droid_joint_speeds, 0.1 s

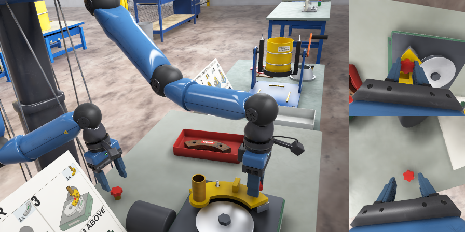R joints -40 -10 126 0 -106 -142, 321 -16 73, 14 11 -98, 4 -99 -10, 58. L joints -5 48 49 0 -98 -161, 693 165 119, 0 0 -100, 25 -97 0, 32. Torso joints 736. Base. Camera 981 -409 657, -62 64 -46, 74 67 -7

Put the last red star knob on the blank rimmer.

[-0.01, 0.00, 0.00, 0.00, 0.00, 0.00, 0.39, 0.00, -0.01, 0.01, 0.00, 0.00, 0.00, 0.55, 0.000, 0.000, 0.000, 0.00]
